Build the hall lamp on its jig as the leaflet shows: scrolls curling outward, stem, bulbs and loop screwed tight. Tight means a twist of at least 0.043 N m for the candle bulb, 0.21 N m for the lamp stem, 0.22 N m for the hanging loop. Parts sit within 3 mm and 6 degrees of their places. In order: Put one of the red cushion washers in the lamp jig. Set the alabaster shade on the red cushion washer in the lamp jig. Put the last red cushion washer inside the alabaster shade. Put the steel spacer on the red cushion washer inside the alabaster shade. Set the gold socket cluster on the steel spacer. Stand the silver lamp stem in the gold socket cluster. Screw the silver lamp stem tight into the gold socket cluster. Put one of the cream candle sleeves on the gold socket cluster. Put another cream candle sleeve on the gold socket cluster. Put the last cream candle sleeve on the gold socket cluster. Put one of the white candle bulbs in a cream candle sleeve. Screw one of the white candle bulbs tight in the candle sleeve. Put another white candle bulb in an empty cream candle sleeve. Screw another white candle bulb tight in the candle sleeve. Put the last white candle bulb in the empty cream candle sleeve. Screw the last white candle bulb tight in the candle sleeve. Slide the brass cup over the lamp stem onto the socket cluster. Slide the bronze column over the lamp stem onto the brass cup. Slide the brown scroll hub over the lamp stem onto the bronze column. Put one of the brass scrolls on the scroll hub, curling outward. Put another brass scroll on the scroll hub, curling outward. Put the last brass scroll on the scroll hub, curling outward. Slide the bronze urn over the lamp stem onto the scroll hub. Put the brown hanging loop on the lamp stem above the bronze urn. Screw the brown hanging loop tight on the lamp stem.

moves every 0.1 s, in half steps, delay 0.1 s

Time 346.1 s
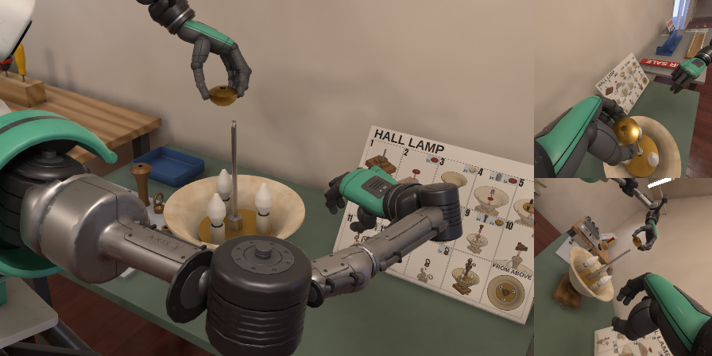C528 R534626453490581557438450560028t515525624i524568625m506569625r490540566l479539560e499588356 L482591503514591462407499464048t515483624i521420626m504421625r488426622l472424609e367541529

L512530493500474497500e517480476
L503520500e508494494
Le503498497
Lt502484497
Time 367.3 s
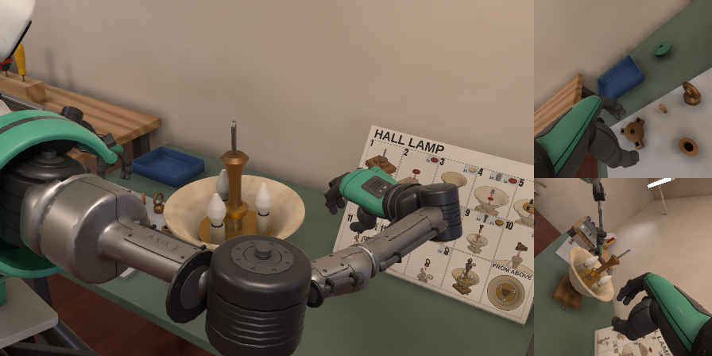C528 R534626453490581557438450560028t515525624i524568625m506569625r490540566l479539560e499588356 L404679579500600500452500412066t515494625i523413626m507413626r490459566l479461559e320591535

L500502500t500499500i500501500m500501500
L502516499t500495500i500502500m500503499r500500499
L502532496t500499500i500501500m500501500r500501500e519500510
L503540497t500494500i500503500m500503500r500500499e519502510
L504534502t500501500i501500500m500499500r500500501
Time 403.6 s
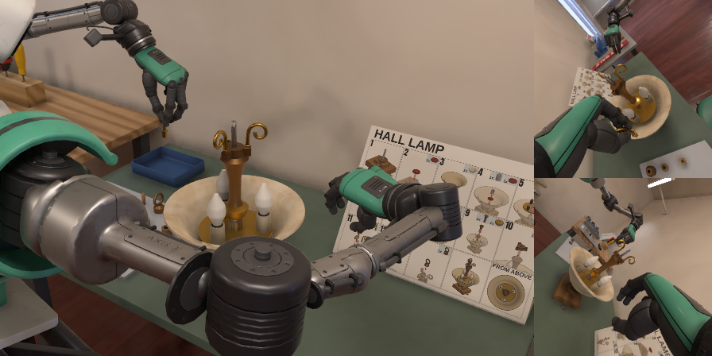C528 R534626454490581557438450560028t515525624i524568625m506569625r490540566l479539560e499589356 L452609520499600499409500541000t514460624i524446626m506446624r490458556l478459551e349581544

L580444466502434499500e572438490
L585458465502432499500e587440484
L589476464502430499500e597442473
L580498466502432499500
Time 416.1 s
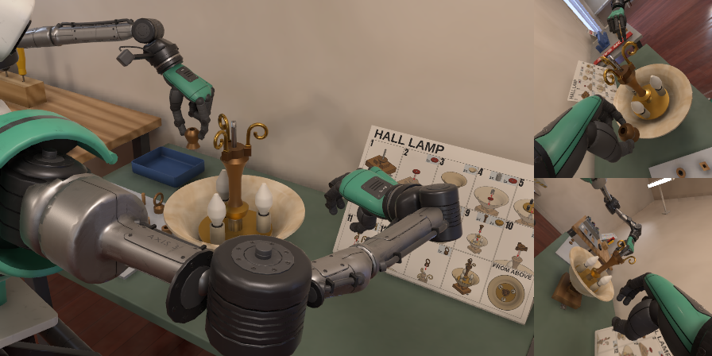C528 R534626454490581557438450560028t515525624i524568625m506569625r490540566l479539560e499588356 L463619527500600501411500545017t515476624i515432625m506455563r490458556l478459551e359581545

L535398448e548456489
L539404450e557454485
L547416447e559458481
L555428440e569458475
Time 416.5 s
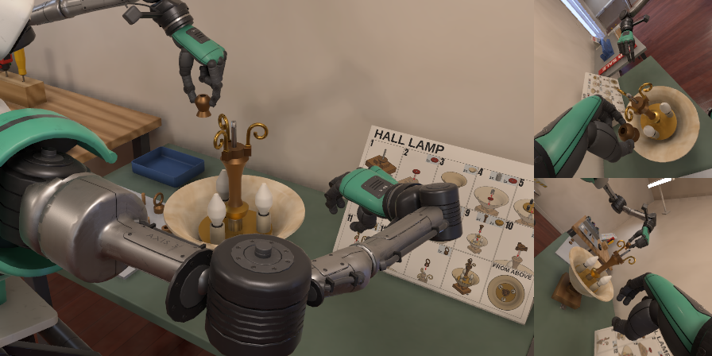C528 R534626454490581557438450560028t515525624i524568625m506569625r490540566l479539560e499588356 L471597517500600501411500545017t515476624i515432625m506455563r490458556l478458551e369571542

L561452435e569466470
L559486437e565484473
L548514451499500498500e547498482
L525530474e522506492
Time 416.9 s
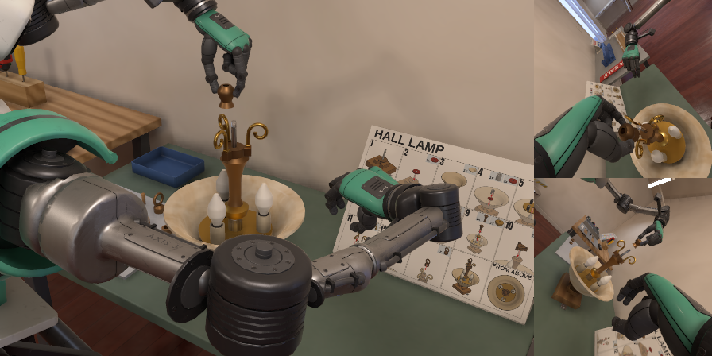C528 R534626453490581557438450560028t515525624i524568625m506569625r490540566l479539560e499588356 L484590503499600500411499545017t515476624i515432625m506455563r490458556l478458551e384565536

L508528494
L500514500
hold
hold
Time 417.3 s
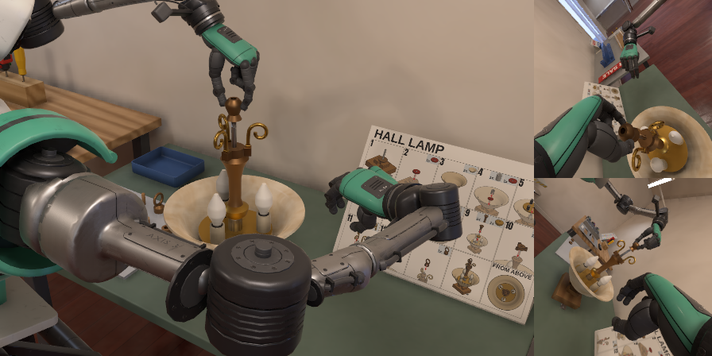C528 R534626454490581557438450560028t515525624i524568625m506569625r490540566l479539560e499588356 L486595501500600500411500545017t515476624i515432625m506455563r490458556l478458551e387566535

hold
hold
hold
L500498497501500502500
L501498494500500503500
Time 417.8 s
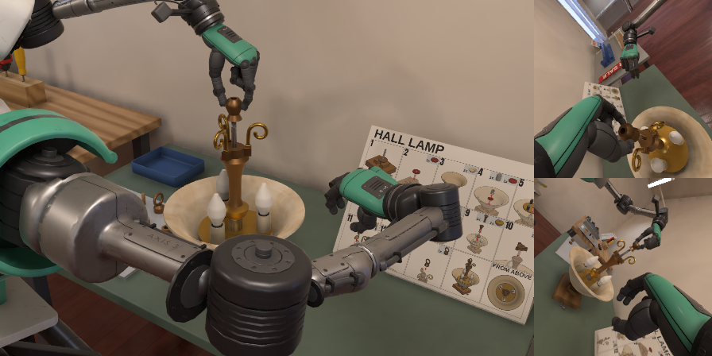C528 R534626454490581557438450560028t515525624i524568625m506569625r490540566l479539560e499588356 L486595501500600500411500545017t515476624i515432625m506455563r490458556l478458551e387566535

L501502494
L499508496t500489497r500499500
L499512498
L497510500
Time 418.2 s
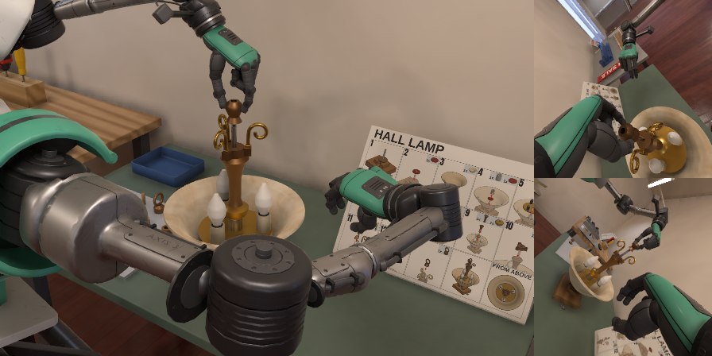C528 R534626453490581557438450560028t515525624i524568625m506569625r490540566l479539560e499588356 L486596500499600500411499545017t515475624i515432625m506455563r490457556l478458551e387566535

hold
hold
hold
L500512500
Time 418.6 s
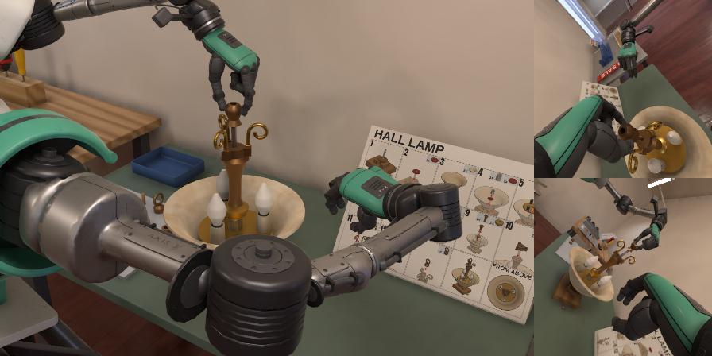C528 R534626454490581557438450560028t515525624i524568625m506569625r490540566l479539560e499588356 L486597500499600500411499545017t514475624i515432625m506455563r490457556l478458551e387567535

L500526500
L499538498
L499542498
L499540498
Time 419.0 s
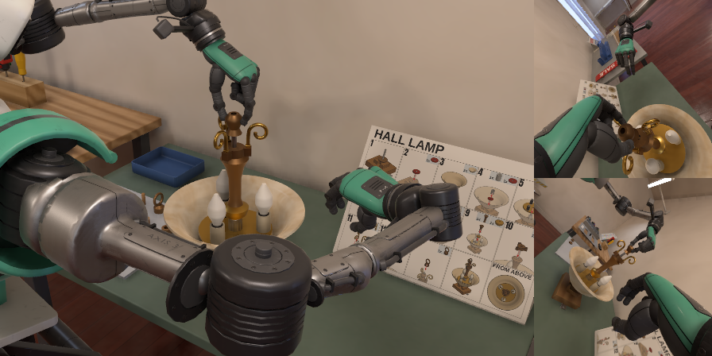C528 R534626454490581557438450560028t515525624i524568625m506569625r490540566l479539560e499588356 L486603500499600500411499545017t514476624i515433625m506455563r490457556l478458551e387569536

L500530497
L500516497
L499506498
hold
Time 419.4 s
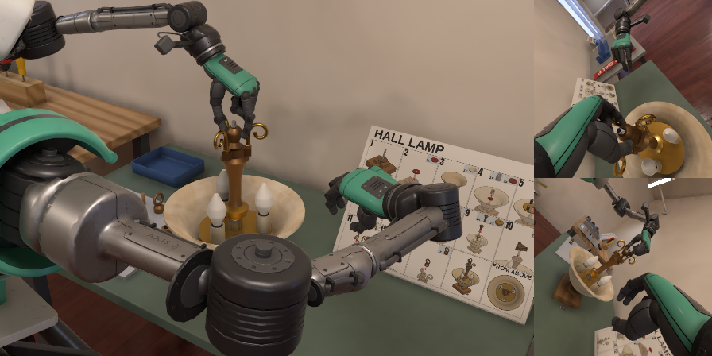C528 R534626454490581557438450560028t515525624i524568625m506569625r490540566l479539560e499588356 L486608500499600500411499545017t513476624i515433625m506455563r490457556l478458551e386572537

hold
hold
hold
Lt503488498
hold
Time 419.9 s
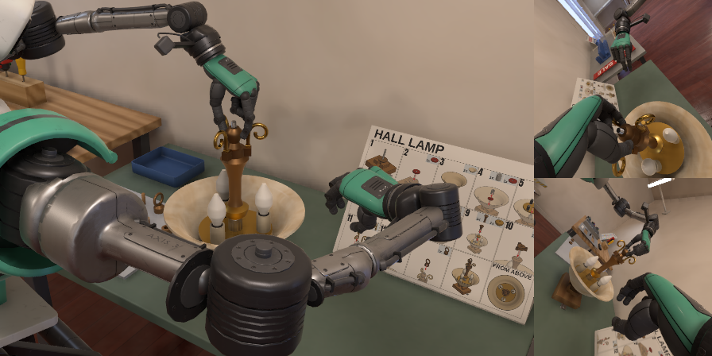C528 R534626454490581557438450560028t515525624i524568625m506569625r490540566l479539560e499588356 L486609500499600500411499545017t513476624i515433625m506455563r490457556l478458551e386572537

hold
hold
Lt501492499i501507499
L499496498t500498500i500502500
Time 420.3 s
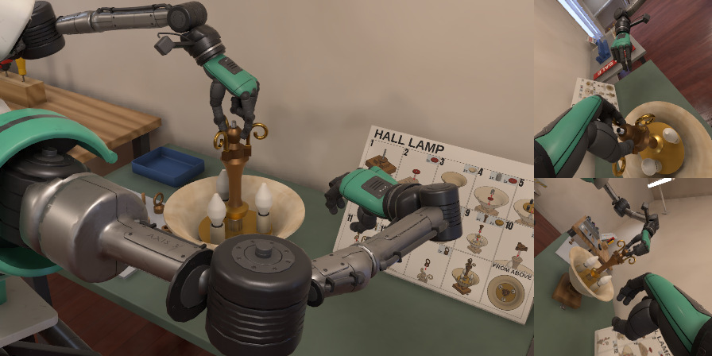C528 R534626454490581557438450560028t515525624i524568625m506569625r490540566l479539560e499588356 L486609500499600500411499545017t514476624i515433625m506455563r490457556l478458551e386572537

Lt500501500i500499500
Lt500501500i500499500
L500496500t500502500i500498500
L500492500t500502500i500497500
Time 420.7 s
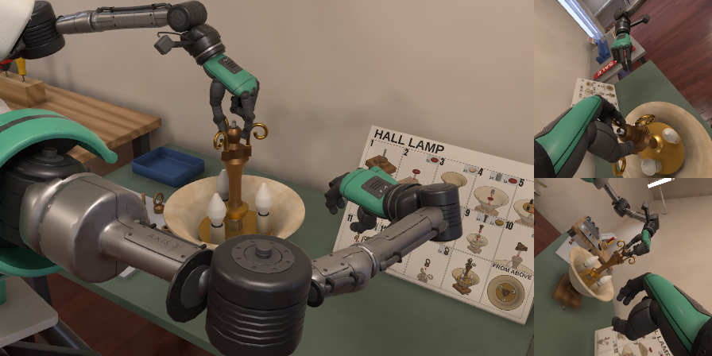C528 R534626454490581557438450560028t515525624i524568625m506569625r490540566l479539560e499588356 L486608500499600500411499545019t513478625i515431625m506455563r490457556l478458551e386572537

L500478500t500503500i500497500e502484496
L500462500t501502500i500497500m500501504r500502502l500501502e501476494
L500446500m500502507r500501504l500501503
L495440504500494500500m500502507r500503505
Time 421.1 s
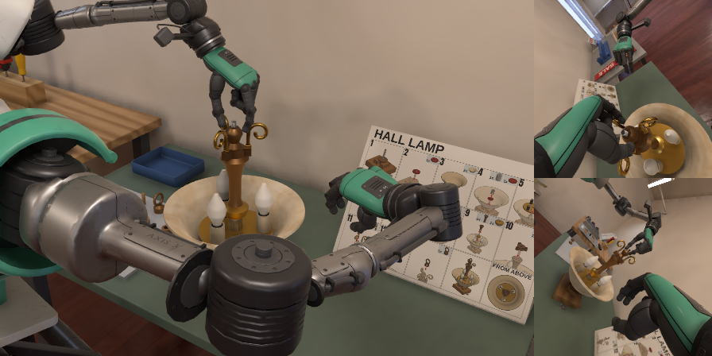C528 R534626454490581557438450560028t515525624i524568625m506569625r490540566l479539560e499588356 L486604500499600500411499545023t513480624i514428625m506455563r490458557l478459552e386569536

L478446520500474500500t501500500m500500506r500501506l501503504
L457468542500452500500m500499505l501502503
L441498561500436500500m500500502r500499503l501501503
L433524570500430500500m500500502r500500502e410484519
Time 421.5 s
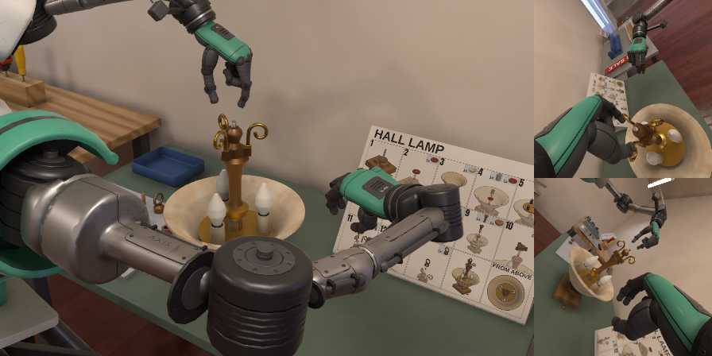C528 R535626453490581557438450560028t515525624i524568625m506569625r490540566l479539560e499588356 L482594504499600500404499528023t515480624i515427625m506457572r490460563l479462556e381564537

L437544569500430500500r500500502l500500502e422486512
L444556564500434500500
L448570560501436502500
L450580559501438502500
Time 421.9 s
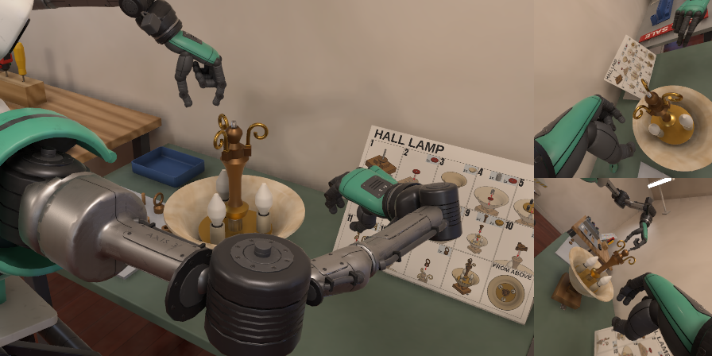C528 R534626454490581557438450560028t515525624i524568625m506569625r490540566l479539560e499588356 L468602519500600499403500478023t515480624i515427626m506457574r490460566l479462559e363562541

L453584559501438502500
L455586559501440502500
L457588555501440502500e494520505
L459590551500440500500e499520506
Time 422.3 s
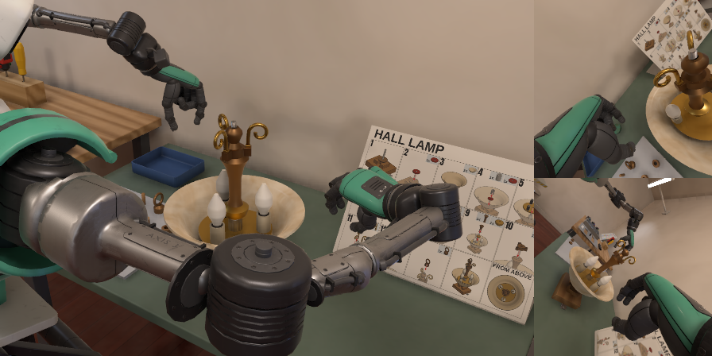C528 R534626454490581557438450560028t515525624i524568625m506569625r490540566l479539560e499588356 L458619532500600499422500437023t515480624i515427626m506457574r490460566l478462559e357567542

L460592553500440500500
L460594553501440502500
L460594553501440502500
L463592553501438502500e527534504
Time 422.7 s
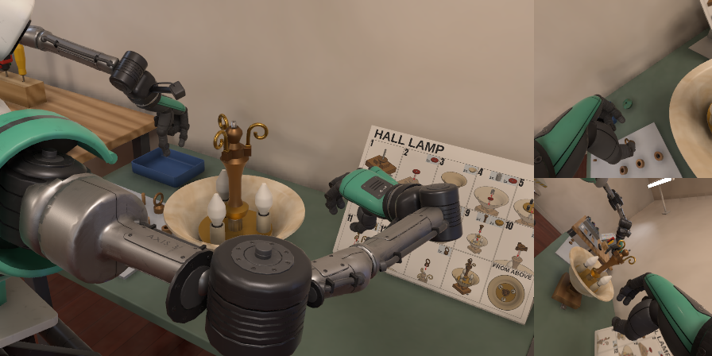C528 R534626453490581557438450560028t515525624i524568625m506569625r490540566l479539560e499588356 L449639543501600499457500410023t515480624i515427626m506457574r490460566l478462559e357573544

L463590553501436502500e532534502
L463584550501436502500e534536501
L461578547501442502500
L463568543501450502500
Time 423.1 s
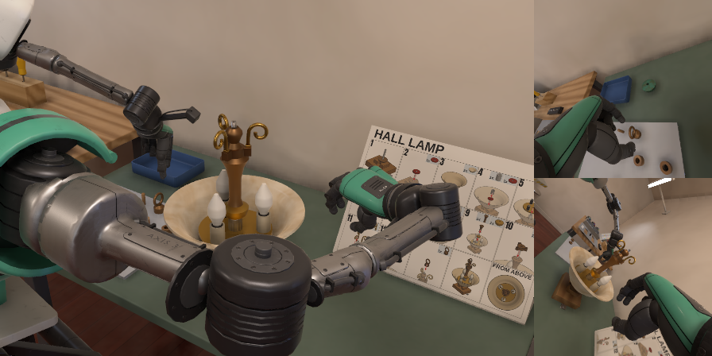C528 R534626453490581557438450560028t515525624i524568625m506569625r490540566l479539560e499588356 L441658555500600500503499400023t515480624i515427626m506457574r490460566l478462559e363580544

L469550535502464499500
L478532523502478499500
L487516513500490500500
hold
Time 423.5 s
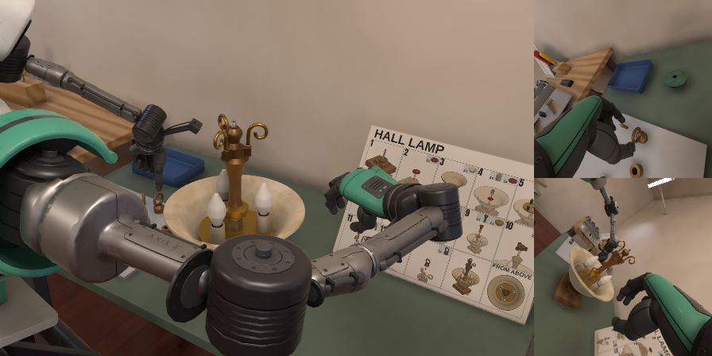C528 R534626454490581557438450560028t515525624i524568625m506569625r490540566l479539560e499588356 L435670563501600500530500405023t515480624i515427626m506457574r490460566l478462559e364587544

hold
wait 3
L502498499
hold
hold
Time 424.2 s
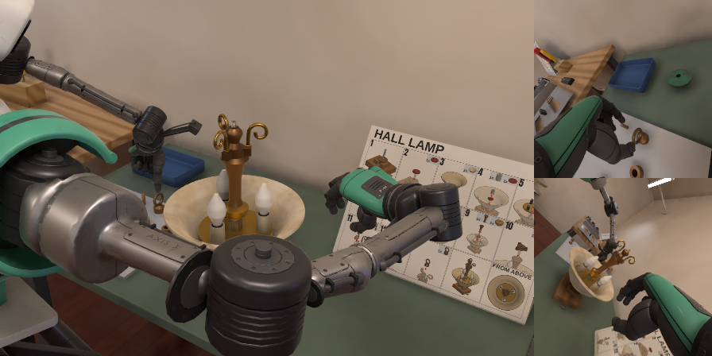C528 R534626454490581557438450560028t515525624i524568625m506569625r490540566l479539560e499588356 L434670563500600500531500405023t515480624i515427626m506457574r490460566l478462559e365587544

hold
Lt500501500i501498500m500500501
Lt500508501i501490501m499499512
Lt500519501i502480501m498488533
Lt500527499i505474499m499458547
Lt501524498i504480498m499446539
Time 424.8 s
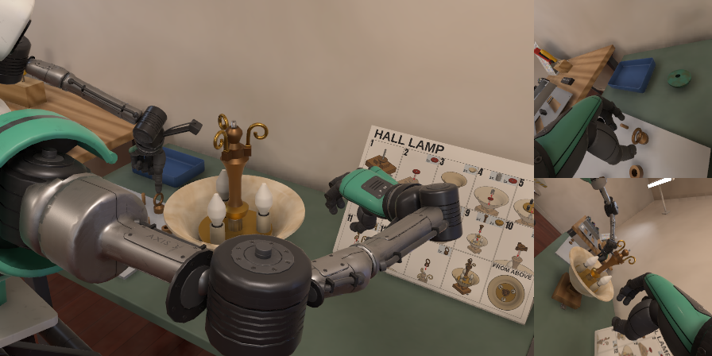C528 R534626454490581557438450560028t515525624i524568625m506569625r490540566l479539560e499588356 L435670563500600500531500405037t515488626i516416627m506456588r490460566l478462559e365587544

Li507487497m502452518
Li505494499m502472503
hold
Lt500501500m500495499
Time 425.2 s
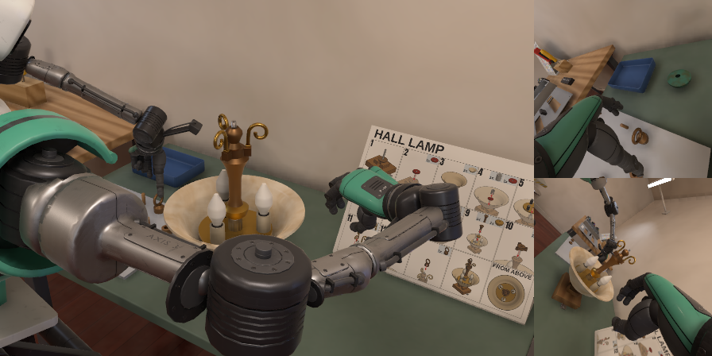C528 R534626454490581557438450560028t515525624i524568625m506569625r490540566l479539560e499588356 L435670563500600500531500405096t515511623i523395624m506399626r490460566l478462559e365587544

hold
Lt500495501i500504501m500500499
L500500500t500489501i500510501m500506500
L502504499t500486501i500515501m500512500
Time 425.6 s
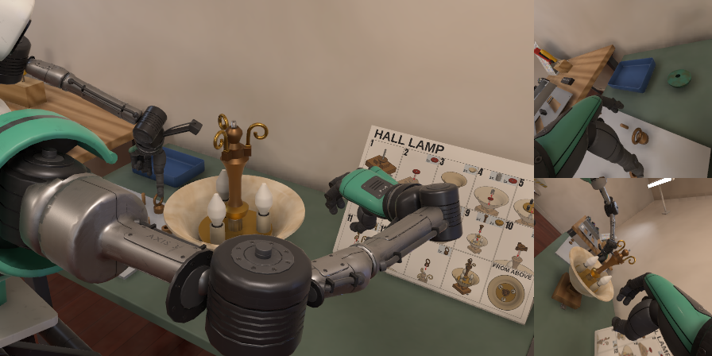C528 R534626454490581557438450560028t515525624i524568625m506569625r490540566l479539560e499588356 L435670563500600500531500405096t515510623i524396625m506394625r490460566l478462559e365587544

Lt500488500i500513500m500513500
L502504499t500493500i500512500m500512500
Li500512500m500512500
L500502500t499499498i500512500m500512500
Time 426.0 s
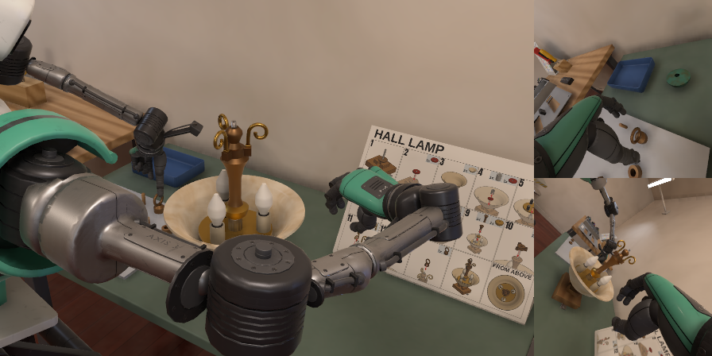C528 R534626454490581557438450560028t515525624i524568625m506569625r490540566l479539560e499588356 L435671563500600500531500405069t516495625i524414625m506410625r490460566l478462559e365588544

L500508500t499493500i500505500m500512500
L500516500t500487500i500504500m500505500
L500530497t500493500i500501500m500501500e512508498
L502542496i500504500m500502500l501499500
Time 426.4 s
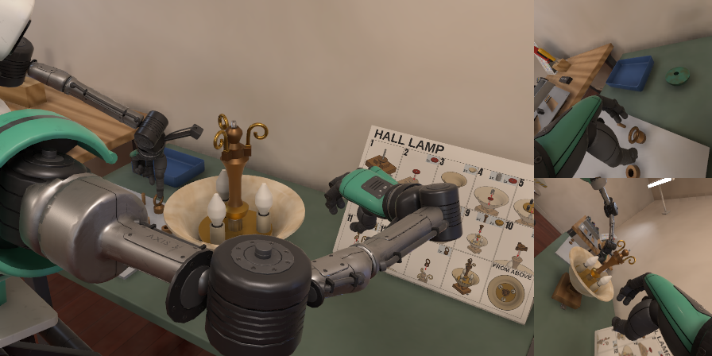C528 R534626453490581557438450560028t515525624i524568625m506569625r490540566l479539560e499588356 L435674563500600500531500405050t515487624i524422625m506422625r490460566l478462559e366589544

L502550496t500499500i500501500l500499501
L499554498m500501500
L499546498t500493500i499502500m500502500r500500499l500500499
L500532500t500497500i500499500m500501500r500500501l501500500
